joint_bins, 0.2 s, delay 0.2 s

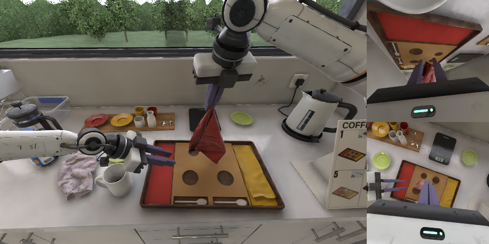R joints 98 29 -71 96 82 -101 58, 525 -105 292, 34 4 -94, 13 -99 0, 2. L joints 94 46 -117 108 -70 19 -31, 483 29 97, 23 -73 -65, 96 30 0, 32. Torso joints 403. Base. Head -3 39. Camera 156 -5 533, 78 -4 -63, -5 -100 0

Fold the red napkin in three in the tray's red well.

128 128 128 128 128 128 128 0 128 128 128 128 128 128 128 63 128 128 128 128 128 128
